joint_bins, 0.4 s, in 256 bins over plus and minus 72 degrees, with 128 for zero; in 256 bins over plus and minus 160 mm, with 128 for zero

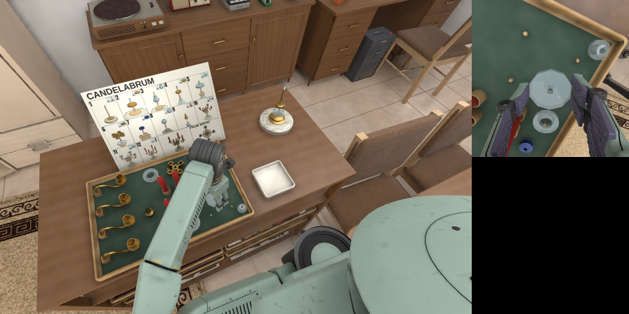R joints -99 105 70 132 66 94 26, 513 161 72, 1 0 -100, -89 -46 0, 56. Torso joints 616. Base. Camera 211 206 763, 52 -19 -83, -32 -95 2

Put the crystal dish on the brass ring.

151 138 127 117 120 127 114 108 128 128 128 128
